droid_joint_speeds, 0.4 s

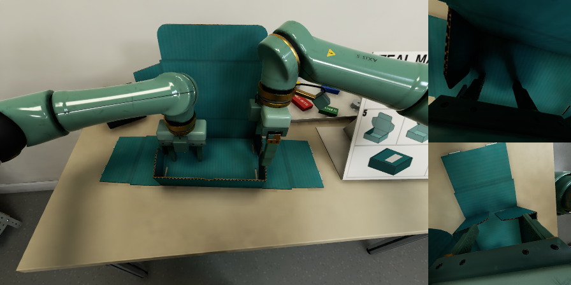R joints 98 30 -82 99 -130 121 -61, 500 -115 94, -11 1 -99, -99 2 11, 95. L joints 92 23 -88 94 112 -106 104, 521 75 15, 0 0 -100, -1 -100 0, 60. Torso joints 207. Base. Head 0 50. Camera 201 0 455, 64 0 -77, 0 -100 0

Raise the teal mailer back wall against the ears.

[-0.03, 0.01, 0.00, 0.06, -0.01, -0.01, 0.05, 0.14, 0.00, 0.00, 0.00, 0.00, 0.00, 0.00, 0.00, 0.45, 0.000, 0.000, 0.000, 0.000, 0.00, 0.00]
